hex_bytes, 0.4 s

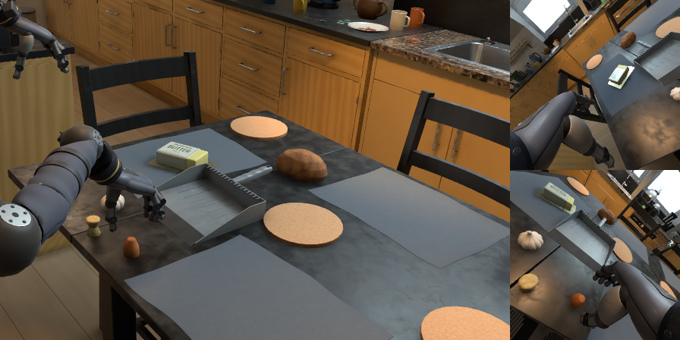R -209 622 1014, 0 100 0, 74 0 67, 67, tips 15 6 125, 21 88 126, 4 88 125, -12 89 122, -28 91 109. L -490 433 1366, 0 100 0, -76 0 -65, 96, tips 15 12 123, 21 -106 124, 4 -106 125, -13 -107 122, -28 -104 102. Camera 711, 3 44 90, 100 -7 0

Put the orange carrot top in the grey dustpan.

8177F7A4B7EB8118024E47FF8158008007F18048007EA8008007E78008067E0806800800800800800800000800800800800800800800800800800800800800800800
